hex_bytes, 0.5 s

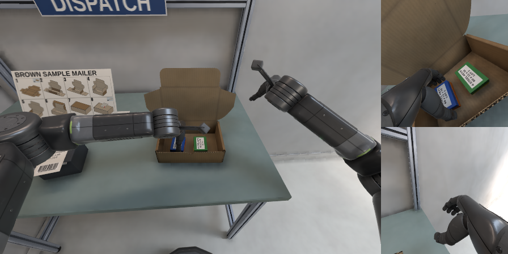R 268 307 521, -18 77 62, 73 -32 61, 60, tips 15 9 125, 21 84 125, 4 85 125, -12 85 122, -27 83 111. L -39 457 390, 0 100 0, -10 0 -100, 83, tips 15 3 125, 21 -96 125, 4 -96 125, -12 -96 122, -28 -97 106. Base. Head -4 40. Camera 493, 0 69 72, 100 0 0

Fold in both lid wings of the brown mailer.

8008008008008008005FC8008008008008008008008008008008008008008008007EA8027DD800800800225800800800800800800800800800800800800800800800800800800800800
